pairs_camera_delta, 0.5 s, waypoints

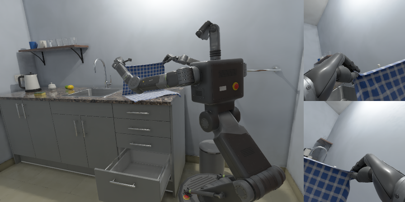R 121 -387 1758, -67 43 61, -29 -90 31, 0, tips 15 41 125, 20 53 126, 4 48 126, -12 47 122, -28 49 109. L -252 -323 1589, 16 27 95, 33 89 -31, 0, tips 15 -41 124, 26 -48 125, 5 -48 126, -13 -47 122, -28 -49 109. Camera 1250, -6 -97 -24

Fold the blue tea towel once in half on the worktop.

R: position x=+33 y=+82 z=-40 rotation rx=-2.7 ry=+0.2 rz=-1.5 thumb thumb_x=+2 thumb_y=+25 thumb_z=-10 index index_x=-1 index_y=-15 index_z=-6 middle middle_x=+0 middle_y=-7 middle_z=-3 ring ring_x=+0 ring_y=+0 ring_z=+0 little little_x=+0 little_y=+1 little_z=+0 | L: position x=+33 y=+82 z=-42 rotation rx=+2.0 ry=+12.7 rz=-4.0 grip=+1 thumb thumb_x=+2 thumb_y=-22 thumb_z=-10 index index_x=-6 index_y=+10 index_z=-5 middle middle_x=+0 middle_y=+7 middle_z=-4 ring ring_x=+0 ring_y=+0 ring_z=+0 little little_x=+0 little_y=-1 little_z=+0
